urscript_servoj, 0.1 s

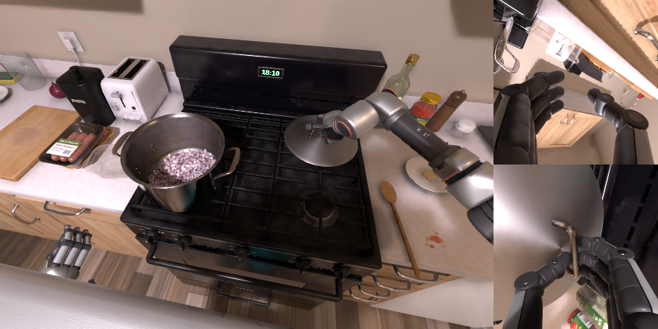R joints 60 29 -62 78 -142 59 -151, 758 -147 1014, 67 12 -73, 69 25 68, 7, tips 0 -14 146, 23 10 147, 0 11 147, -23 10 147. L joints -54 1 22 119 17 21 -59, 261 524 960, 94 33 0, -29 82 -50, 31, tips 0 26 145, 23 -23 146, 0 -23 146, -23 -23 146. Torso joints 831. Camera 124 14 1555, 61 11 -78, 18 -98 0
servoj([1.0469, 0.5056, -1.0773, 1.3598, -2.4797, 1.0368, -2.6364]) # right
rq_move(241) # right
set_thumb([0.000, -0.014, 0.146]) # right
set_index([0.023, 0.010, 0.147]) # right
set_middle([0.000, 0.011, 0.147]) # right
set_ring([-0.023, 0.010, 0.147]) # right
servoj([-0.9389, 0.0089, 0.3769, 2.0839, 0.3001, 0.3713, -1.0241]) # left
rq_move(192) # left
set_thumb([0.000, 0.026, 0.145]) # left
set_index([0.023, -0.023, 0.146]) # left
set_middle([0.000, -0.023, 0.146]) # left
set_ring([-0.023, -0.023, 0.146]) # left
set_torso([0.831])

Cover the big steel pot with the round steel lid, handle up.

servoj([1.0499, 0.5072, -1.0766, 1.3655, -2.4777, 1.0432, -2.6353]) # right
rq_move(255) # right
set_thumb([0.000, 0.011, 0.132]) # right
set_index([0.023, -0.001, 0.141]) # right
set_middle([0.000, -0.002, 0.141]) # right
set_ring([-0.023, -0.001, 0.141]) # right
servoj([-0.9498, -0.0011, 0.2809, 1.9871, 0.2160, 0.5371, -1.1586]) # left
rq_move(190) # left
set_thumb([0.000, 0.025, 0.144]) # left
set_index([0.023, -0.024, 0.147]) # left
set_middle([0.000, -0.024, 0.147]) # left
set_ring([-0.023, -0.024, 0.147]) # left
set_torso([0.830])
